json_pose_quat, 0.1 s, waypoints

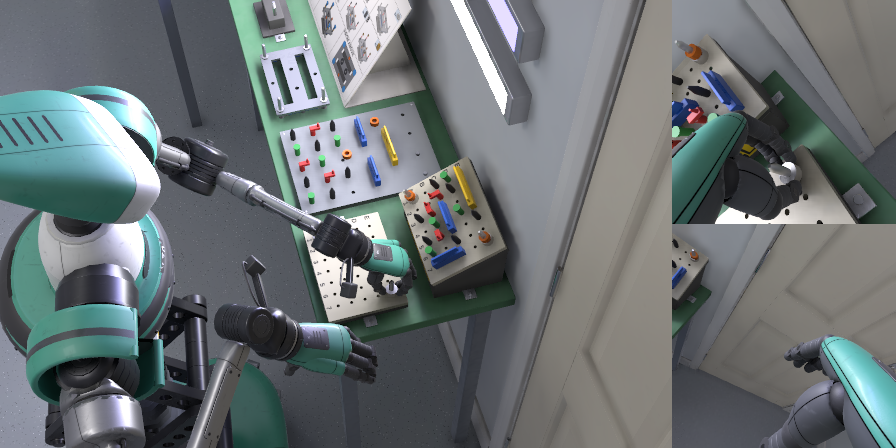R 350 -224 341, 0 0 -100, 100 0 0, 96, tips 15 -12 123, 21 106 124, 4 106 125, -13 107 122, -28 104 102. L 495 61 25, 1 1 -100, -100 3 -1, 16, tips 16 -31 124, 23 -63 125, 6 -62 125, -10 -40 60, -21 -40 54. Base. Camera 336 -831 1652, 4 55 -84, 99 -14 -4
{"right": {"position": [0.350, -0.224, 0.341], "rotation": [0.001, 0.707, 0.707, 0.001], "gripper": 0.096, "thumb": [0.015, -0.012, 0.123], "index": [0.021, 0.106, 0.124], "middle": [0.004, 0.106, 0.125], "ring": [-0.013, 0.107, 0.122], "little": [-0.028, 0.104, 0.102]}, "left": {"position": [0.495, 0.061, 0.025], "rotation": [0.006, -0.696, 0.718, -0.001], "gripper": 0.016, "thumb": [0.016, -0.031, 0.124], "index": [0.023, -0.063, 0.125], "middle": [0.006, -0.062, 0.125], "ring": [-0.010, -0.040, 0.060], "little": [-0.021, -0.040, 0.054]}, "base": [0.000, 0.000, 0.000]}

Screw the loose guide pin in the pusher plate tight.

{"right": {"position": [0.350, -0.224, 0.340], "rotation": [0.000, 0.707, 0.707, 0.000]}, "left": {"position": [0.495, 0.062, 0.025], "rotation": [0.004, -0.575, 0.818, -0.006], "gripper": 0.002, "thumb": [0.017, -0.046, 0.119], "index": [0.022, -0.055, 0.123], "middle": [0.006, -0.054, 0.122], "ring": [-0.010, -0.040, 0.058], "little": [-0.021, -0.040, 0.053]}}
